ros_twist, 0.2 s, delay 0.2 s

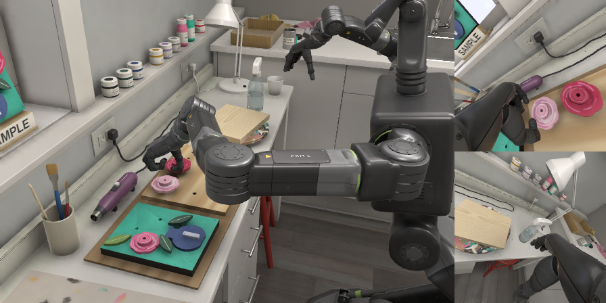R 390 -448 984, 0 1 -100, 88 -48 0, 96, tips 15 -12 123, 21 106 124, 4 106 125, -13 107 122, -28 104 102. L 641 108 844, -1 0 -100, -97 -23 1, 20, tips 16 -22 107, 17 -72 107, 6 -43 74, -10 -40 66, -22 -39 59. Base. Camera 129 1005 1500, 30 -81 -50, -94 -34 1

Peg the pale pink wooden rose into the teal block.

right_twist: {linear: {x: 0.000, y: 0.000, z: 0.000}, angular: {x: 0.00, y: 0.00, z: 0.00}}
right_gripper: {position: 0.096}
right_thumb: {thumb_x: 0.000, thumb_y: 0.000, thumb_z: 0.000}
right_index: {index_x: 0.000, index_y: 0.000, index_z: 0.000}
right_middle: {middle_x: 0.000, middle_y: 0.000, middle_z: 0.000}
right_ring: {ring_x: 0.000, ring_y: 0.000, ring_z: 0.000}
right_little: {little_x: 0.000, little_y: 0.000, little_z: 0.000}
left_twist: {linear: {x: 0.002, y: -0.001, z: -0.037}, angular: {x: 0.01, y: -0.01, z: 0.01}}
left_gripper: {position: 0.020}
left_thumb: {thumb_x: 0.000, thumb_y: 0.000, thumb_z: 0.000}
left_index: {index_x: 0.000, index_y: 0.000, index_z: 0.000}
left_middle: {middle_x: 0.000, middle_y: 0.000, middle_z: 0.000}
left_ring: {ring_x: 0.000, ring_y: 0.000, ring_z: 0.000}
left_little: {little_x: 0.000, little_y: 0.000, little_z: 0.000}
cmd_vel: {linear: {x: 0.000, y: 0.000}, angular: {z: 0.00}}
